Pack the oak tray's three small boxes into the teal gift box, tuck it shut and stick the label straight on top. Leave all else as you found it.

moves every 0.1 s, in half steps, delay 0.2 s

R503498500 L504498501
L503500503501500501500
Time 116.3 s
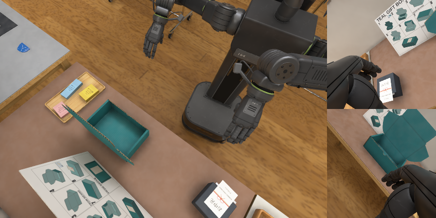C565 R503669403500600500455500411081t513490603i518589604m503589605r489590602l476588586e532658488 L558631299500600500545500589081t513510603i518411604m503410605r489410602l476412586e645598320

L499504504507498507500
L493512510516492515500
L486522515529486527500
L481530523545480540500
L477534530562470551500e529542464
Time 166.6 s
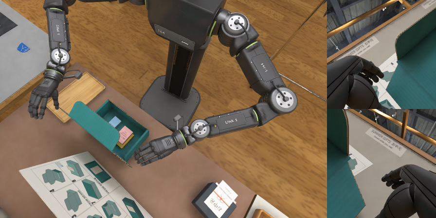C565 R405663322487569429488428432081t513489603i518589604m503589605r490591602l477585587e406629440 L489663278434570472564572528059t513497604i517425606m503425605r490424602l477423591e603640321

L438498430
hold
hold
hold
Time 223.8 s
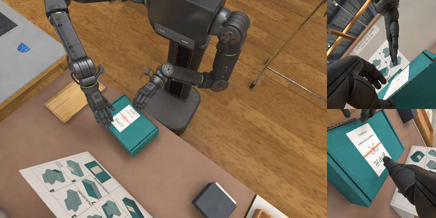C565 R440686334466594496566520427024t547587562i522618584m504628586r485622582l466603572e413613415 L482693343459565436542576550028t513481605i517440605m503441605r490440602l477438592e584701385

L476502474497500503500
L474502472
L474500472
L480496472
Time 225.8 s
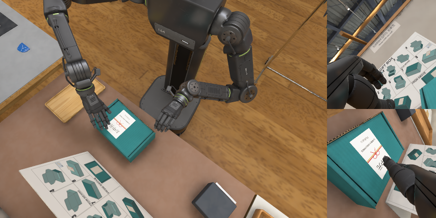C565 R438685331466594496566520427024t547587562i522619584m504628586r485622582l466603572e414613415 L506676312456561434539579547028t513481605i517440605m503441605r490440602l477438592e607689362

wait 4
L500500503
hold
hold
hold
R523516492 L522488491t500505500i500495500m500495500r500495500l500495500
R540536485e519508458 L542478483t500511500i500490500m500489500r500489500l500489500
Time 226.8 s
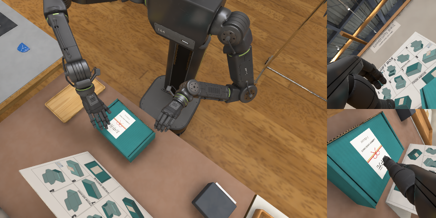C565 R438685331466594496566520427024t547587562i522619583m504628586r485622582l466603572e414613415 L505676313456561434539579547028t513481605i517440605m503441605r490440602l477438592e606689363

R545552480 L559470475t500516500i500485500m500484500r500486500l500485499
R536556483 L566468471t500518500i500483500m500483500r500484500l500485497
R522542491 L570466470t500518499i500484500m500482500r500483500l500487495
L570464470t500514498i500489500m500486500r500485500l500490495e573432487
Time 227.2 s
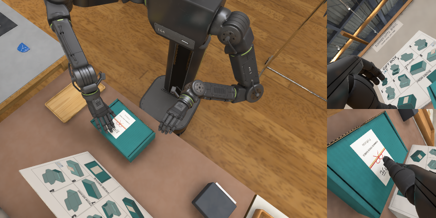C565 R444692329466594496565521427025t547587562i522620583m504628586r485622582l466603572e416615409 L513672309455561434539579547059t513496605i517425606m503425605r490425602l476422591e614683360

R506496503 L570466470i500492498e571428494
R508478509i501500499 L565468470t500504499i500496499
R529476528i501501499 L546478476
R548484548i501502498
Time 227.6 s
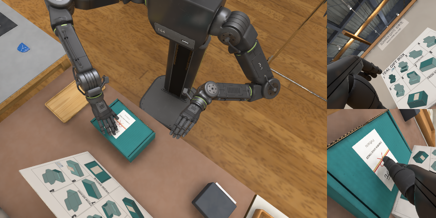C565 R445693328466594495566520427025t547587562i522620583m503629586r485622582l466603572e416616408 L524667304455561434539579547081t512510603i517413605m503411605r490411602l477414587e626671358

R545508548
R528526534i500502497e499502501 L503496503
R512528516
R505516506
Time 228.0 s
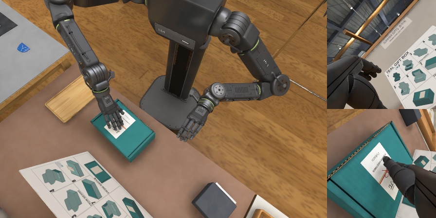C565 R451693334466594495565520427025t547587562i523621581m504629586r485622582l466603572e416614410 L527665302455561434539579547081t512511603i518411604m503411605r490411602l477414587e629668358

R503492503i500500499
R504476507
R523476525i502501499
R542486545i501503496
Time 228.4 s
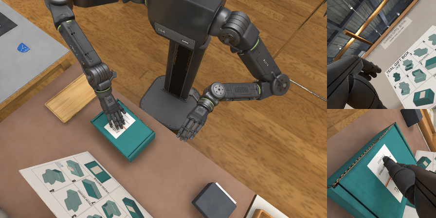C565 R452693335466594495566520427025t547587562i522619583m503629586r485622582l466603572e416614410 L527666302456561434539579547081t512511603i518411604m503411605r490411602l477414587e629668358

R542510545i501502498
R527526532i500502497
R512528516
R503516506i500501499
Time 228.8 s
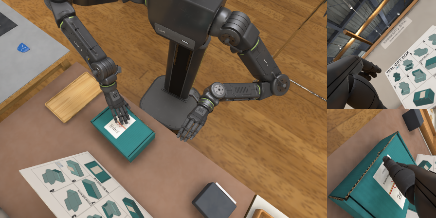C565 R458693341466594495565520427025t547587562i523621581m504629586r485622582l466603572e415614411 L527665302456561434539579547081t512511603i518411604m503411605r490411602l477414587e629668358

R500492503i500499501
R497476506
R477474522i500498502e492478527
R460484540e481482550
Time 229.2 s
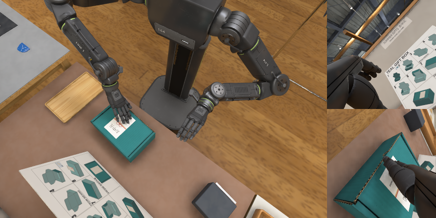C565 R458694341466594495565520427026t547587562i523621581m503629585r485622582l466603572e415614412 L527666302456561434539579547081t512511603i518411604m503411605r490411602l477414587e629668358

R460506540
R474526527
R488526514
R496516504
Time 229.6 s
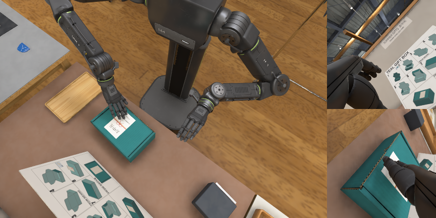C565 R453693347466594495566520427025t547587562i522620582m504629586r485622582l466603572e412613418 L527665303456561434539579547081t512511603i518411604m503411605r490411602l477414587e629668358

R500492503
R497476497
R477474475
R458484457
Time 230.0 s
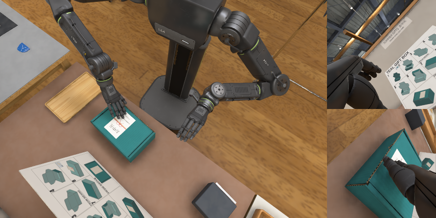C565 R452693346466594495566520427025t547587562i522620581m504629585r485622582l466603572e412614419 L527666302456561434539579547081t512511603i518411604m503411605r490411602l477414587e629668358

R459506462
R473524476
R486526491
R496514498
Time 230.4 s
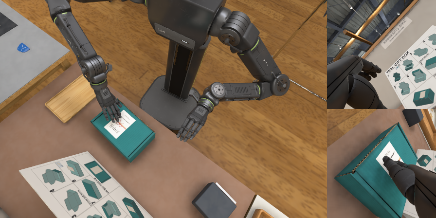C565 R446693341466594496566520427025t547587562i522620581m504629586r485622582l466603572e413614417 L527665302456561434539579547081t512511603i518411604m503411605r490411602l477414587e629668358

R500492503e503490497
R501476501m500498502
R501474501
hold
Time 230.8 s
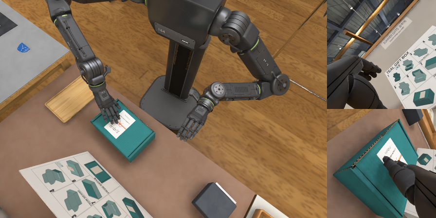C565 R446694341466594495566520427025t547587562i522620581m504629585r485622582l466603572e413613417 L527665302456561434539579547081t512511603i518411604m503411605r490411602l477414587e629668358

hold
hold
R501498501
hold
